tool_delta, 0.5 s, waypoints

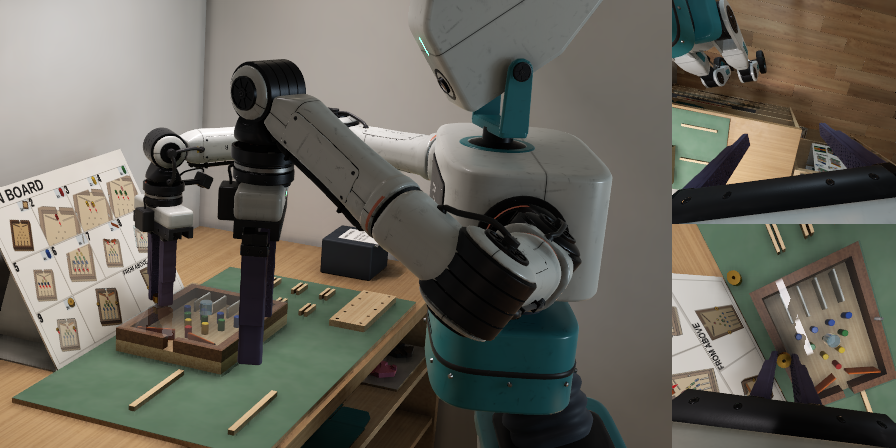R -258 664 1819, 0 100 0, 59 0 -81, 24. L -57 444 1134, 0 100 0, -2 0 -100, 128. Base. Camera 733, 2 27 96, 100 -7 0

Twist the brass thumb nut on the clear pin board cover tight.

R500500500500500500515 L499500500 B499500500
